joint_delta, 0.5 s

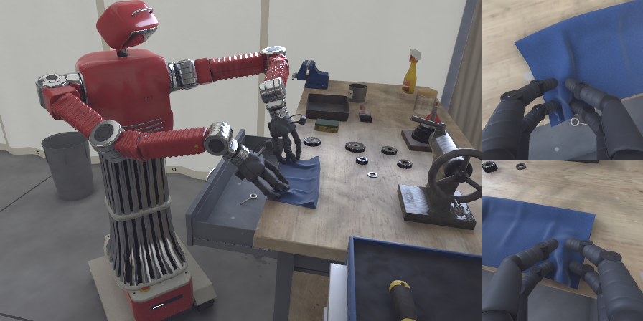R joints 82 -12 -61 46 65 -52 79, 706 240 181, 39 65 -66, 86 -52 0, 9, tips 18 -13 147, 18 12 147, -18 17 147, -18 -21 148. L joints 120 65 -113 109 -101 78 -18, 555 394 176, 30 16 -94, 45 -89 0, 9, tips 18 11 147, 18 -15 146, -18 -15 147, -18 19 147. Torso joints 330. Camera 1447 -352 744, -76 47 -45, 52 85 1

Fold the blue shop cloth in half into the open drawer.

R500498500495500501497491t500510500i500489500m500491501r500511499 L498499499498498499499491t500490500i500509500m500509500r500496499
